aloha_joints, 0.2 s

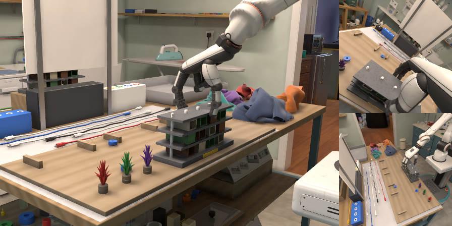R joints -7 -13 135 -21 24 13, 521 56 994, 1 -3 -100, 100 1 1, 82, tips 22 14 177, 34 117 178, 9 118 178, -14 61 79, -31 60 72. Torso joints 499. Base. Camera -74 975 1233, 59 -78 -23, -79 -61 3
[-0.125, -0.223, 2.363, -0.371, 0.419, 0.219, 0.60, 0.022, 0.014, 0.177, 0.034, 0.117, 0.178, 0.009, 0.118, 0.178, -0.014, 0.061, 0.079, -0.031, 0.060, 0.072, 0.499, 0.000, 0.000, 0.000]

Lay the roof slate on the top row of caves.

[-0.125, -0.224, 2.364, -0.371, 0.419, 0.219, 0.64, 0.022, 0.012, 0.177, 0.034, 0.121, 0.178, 0.009, 0.121, 0.178, -0.015, 0.061, 0.079, -0.031, 0.060, 0.072, 0.499, 0.000, 0.000, 0.000]
